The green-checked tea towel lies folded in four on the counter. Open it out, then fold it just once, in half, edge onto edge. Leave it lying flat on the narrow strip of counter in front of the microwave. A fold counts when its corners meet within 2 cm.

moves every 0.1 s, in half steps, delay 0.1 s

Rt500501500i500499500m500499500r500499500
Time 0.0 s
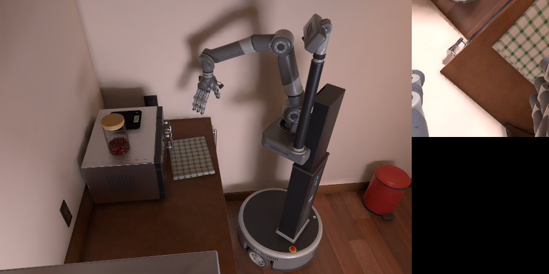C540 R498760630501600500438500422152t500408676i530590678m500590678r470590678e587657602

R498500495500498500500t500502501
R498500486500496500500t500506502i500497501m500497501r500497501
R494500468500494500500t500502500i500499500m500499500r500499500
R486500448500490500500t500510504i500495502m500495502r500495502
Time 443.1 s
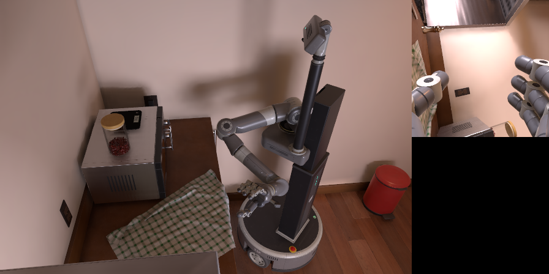C540 R536778460431466436523406524089t500443676i530556678m500555678r470555678e522764572

R514530503504510518500
R511524501503510515500
R509518500502508510500
R506510501502504505500
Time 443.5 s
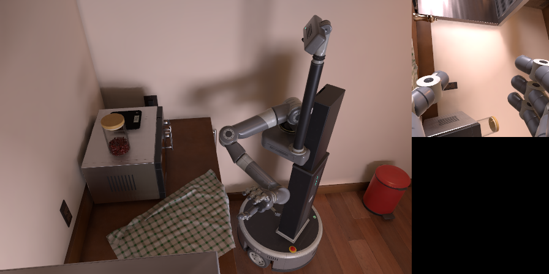C540 R539784460431459440538409519089t500443676i530556678m500555678r470555678e525773567

hold
hold
hold
R500502500e502498501
R500506500e502504501
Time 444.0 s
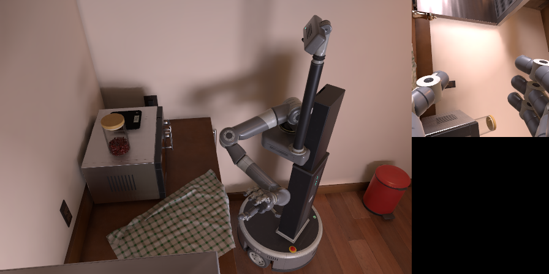C540 R540785460431458441539410518089t500443676i530556678m500555678r470555678e525775566

R500516500e500516500
R500526500e500526500
R500532500e500530500
R501540503e500538500
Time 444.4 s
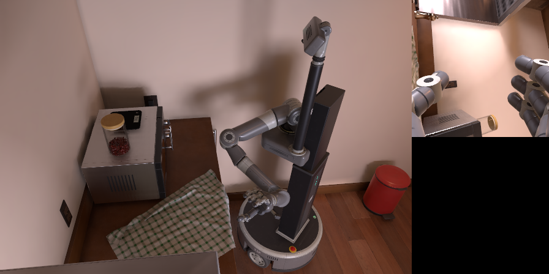C540 R540788460431458441539410518089t500443676i530556678m500555678r470555678e526778566

R502548501e500546500
R500548500e500546500
R500544500e500544500
R500542500e500544500
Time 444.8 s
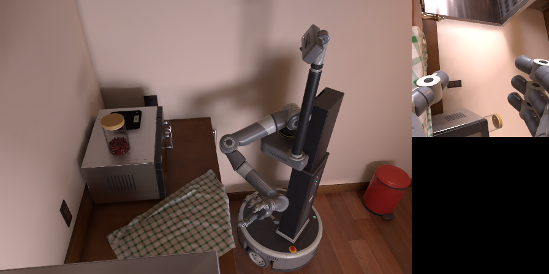C540 R540799460431458441539410518089t500443676i530556678m500555678r470555678e526787566

R500542500e500544500
R500542500e500542500
R500542500e500542500
R500542500e500542500
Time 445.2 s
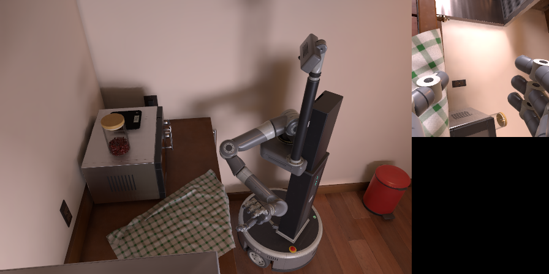C540 R540808460431458441539410518089t500443676i530556678m500555678r470555678e526797566

R500540500e500540500
R500536500e500538500
R502540501e500540500
R501540503e500540500
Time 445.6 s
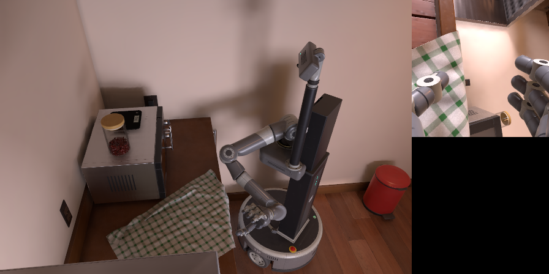C540 R540817460431458441539410518089t500443676i530556678m500555678r470555678e526806566

R500540500e500540500
R500538500e500538500
R500536500e500538500
R500536500e500538500
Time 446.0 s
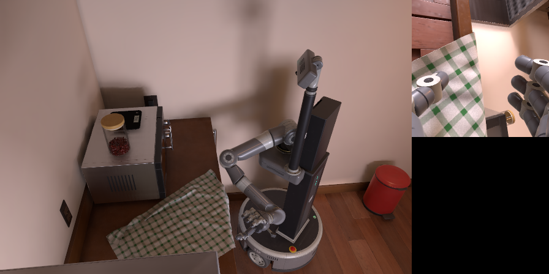C540 R540826460431458441539410518089t500443676i530556678m500555678r470555678e526815566

R500538500e500538500
R500540500e500538500
R500538500e500538500
R500538500e500538500
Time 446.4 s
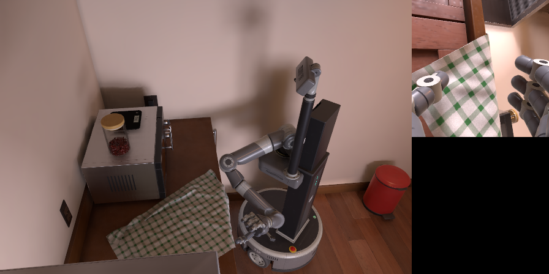C540 R540835460431458441539410518089t500443676i530556678m500555678r470555678e526823566

R502536501e500538500
R499536502e500538500
R499538502e500540500
R500536500e500538500
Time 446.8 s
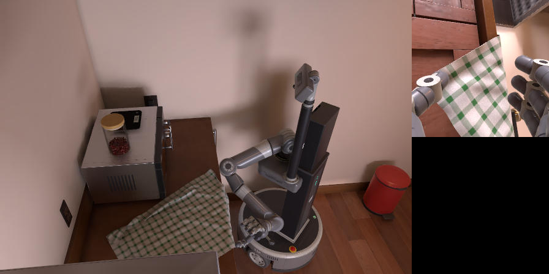C540 R540843460431458441540410518089t500443676i530556678m500555678r470555678e526832566

R498498499
hold
hold
hold
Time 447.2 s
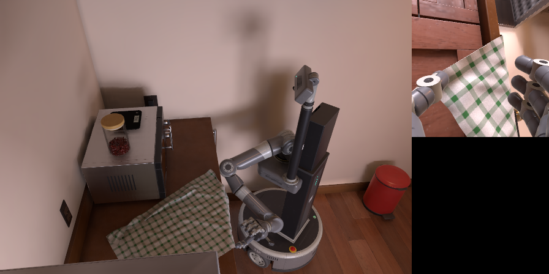C540 R540844460431458441539410518089t500443676i530556678m500555678r470555678e526833566

hold
hold
Re498488490
Re499474479
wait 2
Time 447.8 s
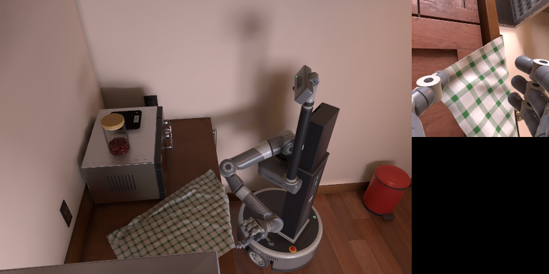C540 R540844460431458441540410518089t500443676i530556678m500555678r470555678e526832566

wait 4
R500496500500500500500e500494500
R500482500e500482500
R498466499e500466500
R497456501e499456502
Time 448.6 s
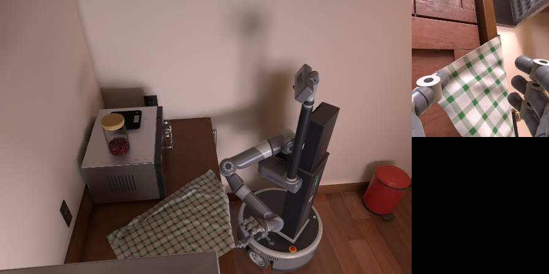C540 R540841460431458441540410518089t500443676i530556678m500555678r470555678e526831566

R500504500
hold
R500498500
hold
hold
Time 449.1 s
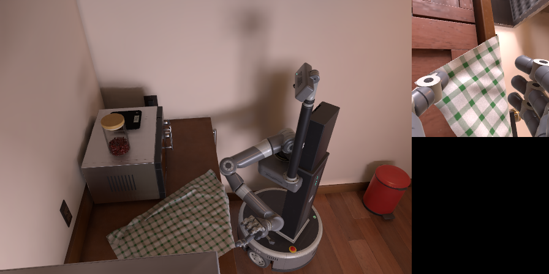C540 R540841460431458441540410517089t500443676i530556678m500555678r470555678e526829566

hold
Re500486491
Re499470479
Re501464471
Re503466472
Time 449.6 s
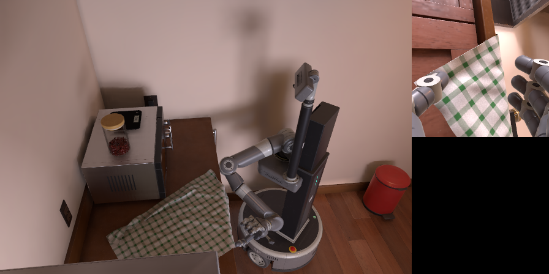C540 R540841460431458441540410518089t500443676i530556678m500555678r470555678e526826564

Re505468473
Re507472474
R515502488500510500500
R497504501500500500500
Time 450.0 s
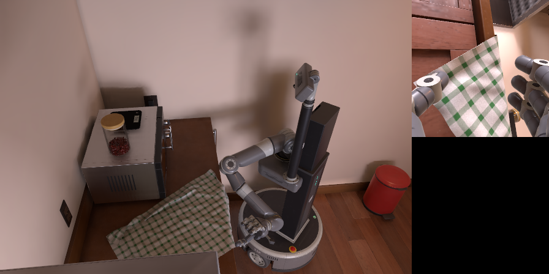C540 R540840460431458441540410518089t500443676i530556678m500555678r470555678e526819559

R499504502500500500500
hold
hold
hold
R500500500
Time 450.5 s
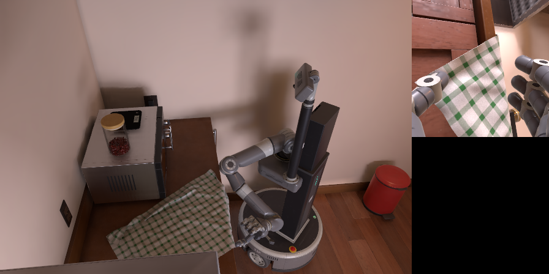C540 R540841460431458441540410518089t500443676i530556678m500555678r470555678e526819559

R509504496502498496500
R532516485504494493500e510498476
R560530475506488488500
R581540470510484485500e527504448
R584542473511484483500e528500445
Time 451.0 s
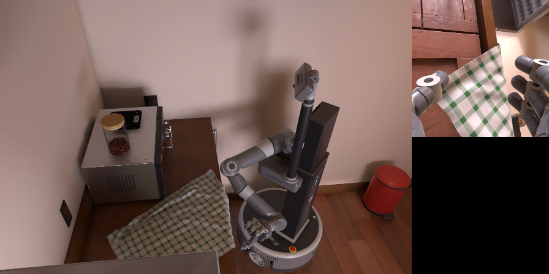C540 R545844458432462438536408517089t500443676i530556678m500555678r470555678e528820554

R571534480509488487500e526500455
R546520490506492492500
R520508497
hold
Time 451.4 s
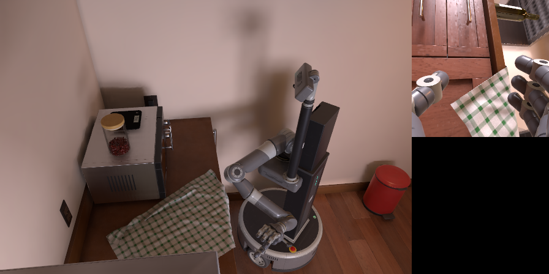C540 R562852452436474428524404514089t500443676i530556678m500555678r470555678e534820545

hold
hold
hold
R500492500
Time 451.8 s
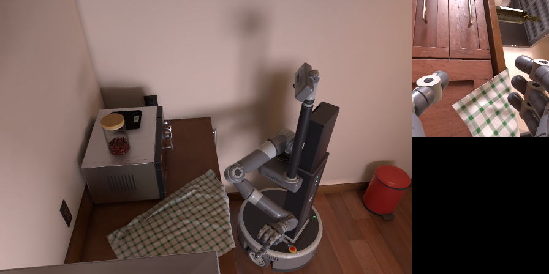C540 R562853452436475428523404513089t500443676i530556678m500555678r470555678e534820545

R500482500e500478500
R499470502e501466498
R500460500e500458500
R500452500e499454502
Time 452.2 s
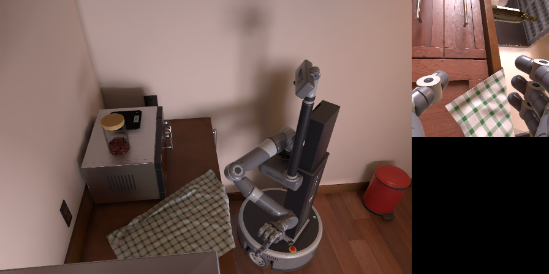C540 R562848452436474428523404513089t500443676i530556678m500555678r470555678e534816544

R500442500e497446501
R500448500e497452501
R500462500e499462502
R500464500e500464500
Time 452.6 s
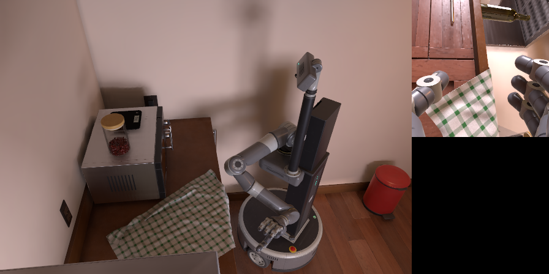C540 R562836452436475428523404513089t500443676i530556678m500555678r470555678e533805545

R502462501e500462500
R502462501e500462500
R500460500e500460500
R500460500e500460500
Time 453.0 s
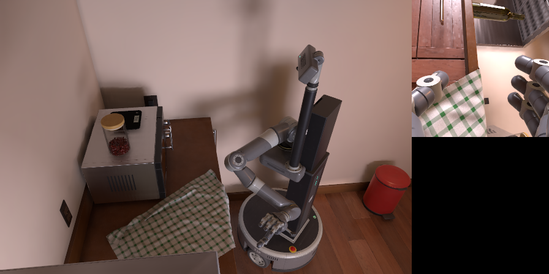C540 R562828452436475428523404513089t500443676i530556678m500555678r470555678e533797545

R500458500e499458502
R499458502e500458500
R499460502e500460500
R502462501e500462500
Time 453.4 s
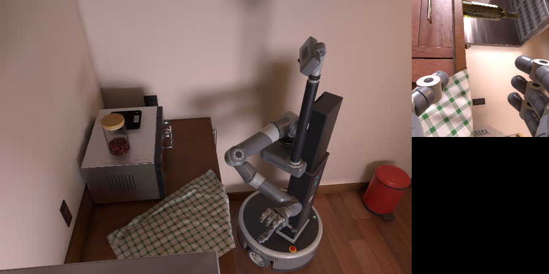C540 R562819452436474428523404513089t500443676i530556678m500555678r470555678e533788545

R500462500e500462500
R500468500e501466498
R500478500e503474499
hold
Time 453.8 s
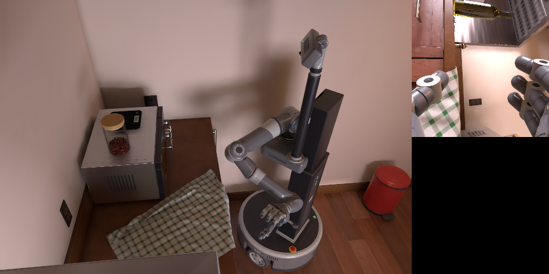C540 R562811452436474428523404513089t500443676i530556678m500555678r470555678e533780544

hold
hold
hold
hold
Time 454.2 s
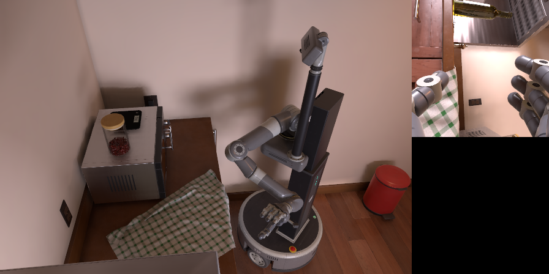C540 R562811452436475428523404513089t500443676i530556678m500555678r470555678e534778544

R497504501502500501500t500498500i500502500m500502500r500502500
R495510502502502501500t500496500i500503500m500503500r500504500
R491518504504502502500
R487528504507504504500t500496500i500503500m500504500r500504500
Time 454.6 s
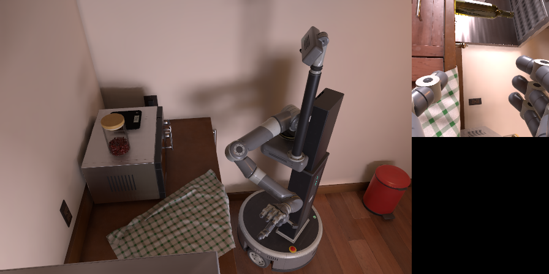C540 R562812452436475428524404512092t500442676i530557678m500557678r470556678e534779545

R478538507509504505500i500503500
R473544509508504506500t500496500i500504500m500504500r500503500
R472548510510506507500r500503500
R473554513512506506500t500496500i500503500m500503500r500503500
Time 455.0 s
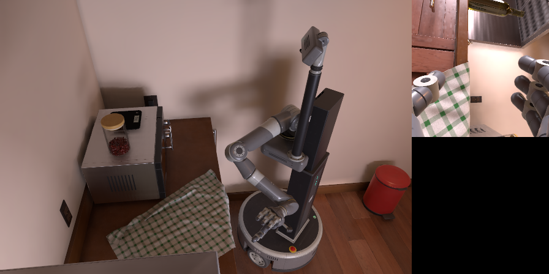C540 R557820454434476428528404506099t500438676i530560678m500560678r470560678e534780545

R470554514512506506500i500503500r500503500e503510499
R469554513511506506500t500497500i500503500m500503500r500503500
R468554510511506506500t500497500i500503500m500503500r500503500
R468554510512506506500t500497500i500503500m500503500r500503500
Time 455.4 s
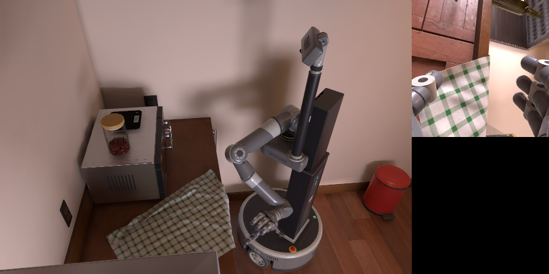C540 R550834457432479430534406496106t500434676i530564679m500564678r470564678e534784545

R470550509512506506500t500497500m500503500r500503500
R474546507511506506500t500496500i500503500m500503500r500503500
R478540504509504505500i500503500m500503500r500503500e510506489
R482532504507502504500t500496500i500503500m500503500r500503500
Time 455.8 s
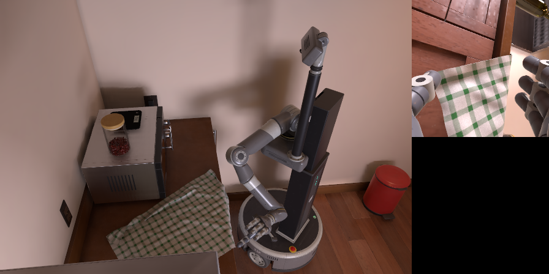C540 R543845458430481431538409487113t500431676i530567679m500567679r470567678e535787545

R487524504505502503500i500503500m500503500r500503500
R489516503
R495506502503502499500
hold
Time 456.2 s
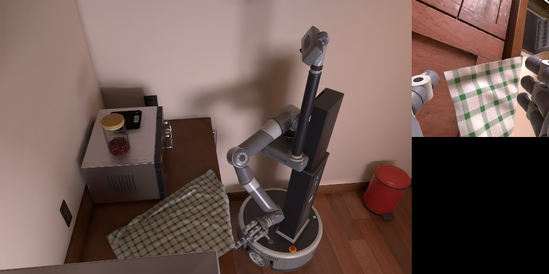C540 R540850459430482431540410484118t500428676i530570679m500570679r470570678e537788544

hold
hold
R498498499501500503500t500501500i500499500m500499500r500499500
R496498500503502506500t500502500i500498500m500498500r500498500
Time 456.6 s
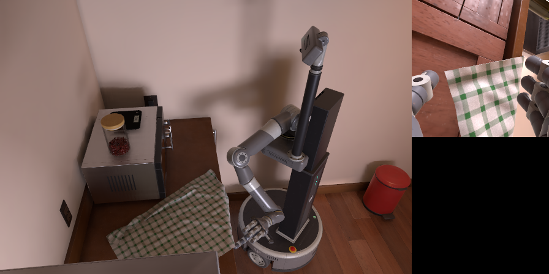C540 R540850459429482431539410483119t500428676i530570679m500570679r470570678e537788544

R493500501508504511500t500505500i500500499m500500499
R489500499510504512500t500502500i500499500m500499500r500497500
R488498498511504513500i500501500r500499500
R485498499511504513500t500505500i500498500m500498500r500497500
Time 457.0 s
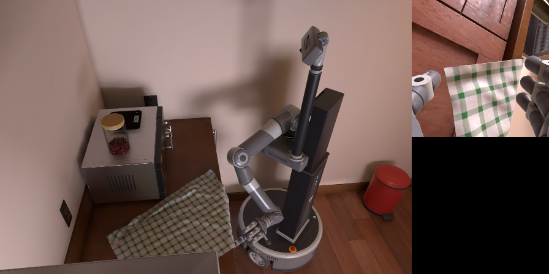C540 R538850459429481432546415476115t500431676i530569678m500569678r470568678e537787543

R485496499510504512500t500499500i500500499m500500499r500499500
R483496498507504508500t500503500i500498500m500498500r500497500
R481496497504502505500t500501500i500498500m500497500
R480494494503502504500t500501500m500498500
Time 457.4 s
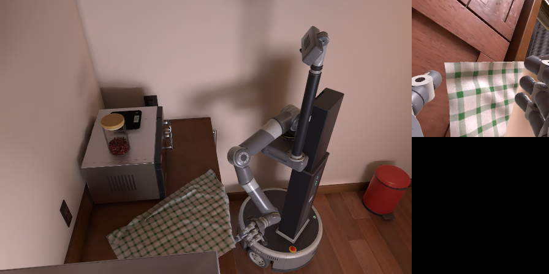C540 R535849458429480433552420469112t500433676i530568678m500568678r470566678e537785541

R480492492504502502500t500504500i500496500m500497500r500497500
R480492490504500502500t500503500i500495500m500496500r500497500
R480492490t500501500i500499500m500499500r500499500e506478485
R480496492t500503500i500498500m500497500r500497500
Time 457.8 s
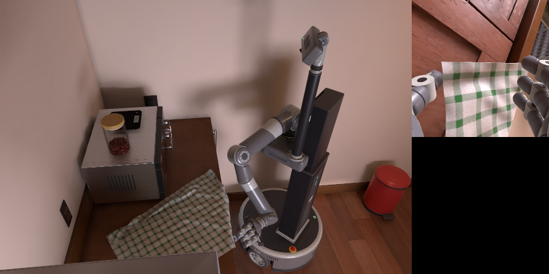C540 R530848456429480432553422467105t500435676i530564678m500564678r470563678e538781540

R484494492t500498500m500499500r500499500
R491496495t500503500i500497500m500497500r500497500
R496498498502500501500t500501500r500499500
Rt500503500r500497500
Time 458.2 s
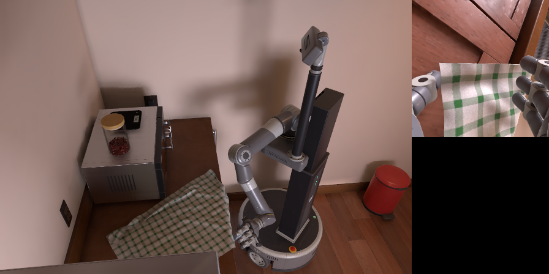C540 R527847455429480432553422467103t500436676i530562678m500562678r470561678e538778538

Rt500508500i500496500m500495500r500495500
Rt500512500i500494500m500493500r500493500
Rt500499500i500499500m500501500r500502500
Ri500502500m500503500r500504500
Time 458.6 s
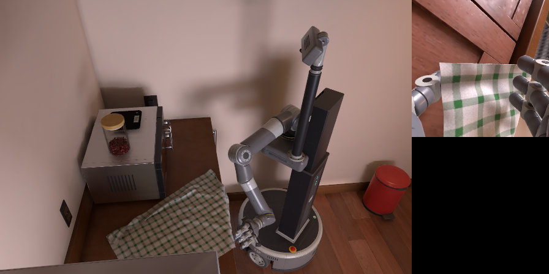C540 R527847455429480432554422467089t500444676i530558678m500557678r470556678e538778538

R502502501t500499500i500497500m500498500r500498500
hold
R503504504t500503500i500498500m500498500r500497500
R504508505500502500500t500502500i500497500m500497500r500497500
